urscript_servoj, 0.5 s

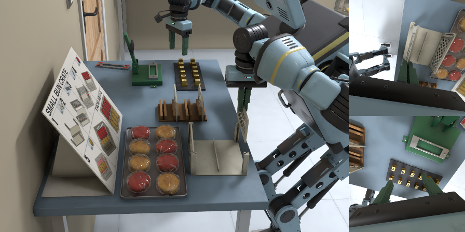R joints 155 56 -100 111 -67 99 34, 459 -279 147, 0 0 -100, 36 -93 0, 75. L joints 152 57 -88 119 -63 104 -37, 405 254 169, 0 -1 -100, 97 -23 0, 3. Torso joints 303. Base. Camera 858 1221 756, -21 -83 -51, -97 24 1
servoj([2.7102, 0.9739, -1.7387, 1.9289, -1.1779, 1.7330, 0.5915]) # right
rq_move(81) # right
servoj([2.6541, 0.9906, -1.5284, 2.0850, -1.0984, 1.8183, -0.6416]) # left
rq_move(248) # left
set_torso([0.303])
set_base([0.000, 0.000, 0.0000])

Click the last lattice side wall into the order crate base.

servoj([2.7037, 0.9748, -1.7429, 1.9325, -1.1829, 1.7268, 0.5919]) # right
servoj([2.6112, 1.0308, -1.5286, 2.1194, -1.1349, 1.8098, -0.6572]) # left
rq_move(253) # left
set_torso([0.307])
